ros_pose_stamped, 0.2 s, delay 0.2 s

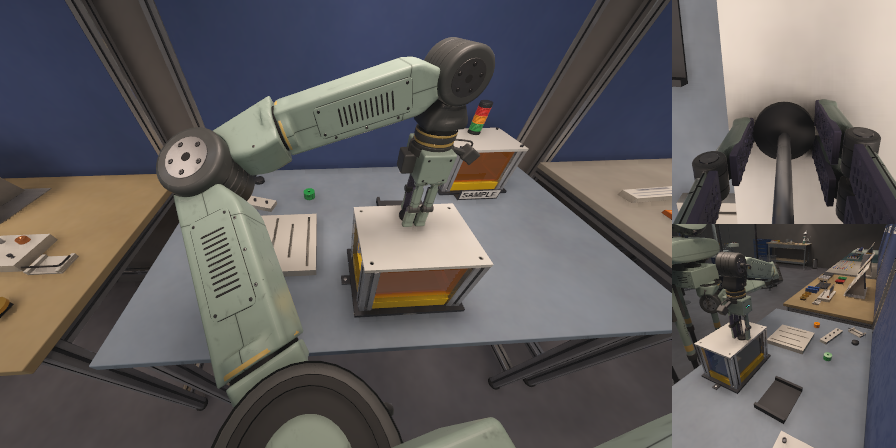R 536 -269 188, 1 0 -100, -98 21 -1, 41. Base. Camera 235 -22 500, 69 -19 -70, -27 -96 0
pose: {position: {x: 0.5363, y: -0.2687, z: 0.1883}, orientation: {x: -0.629, y: 0.777, z: -0.003, w: 0.002}}
gripper: {position: 0.0407}
base: {forward: 0.0000, left: 0.0000, turn_left: 0.000}

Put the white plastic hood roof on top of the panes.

pose: {position: {x: 0.5354, y: -0.2683, z: 0.1872}, orientation: {x: -0.629, y: 0.777, z: 0.000, w: 0.002}}
gripper: {position: 0.0282}
base: {forward: -0.0001, left: 0.0000, turn_left: 0.000}
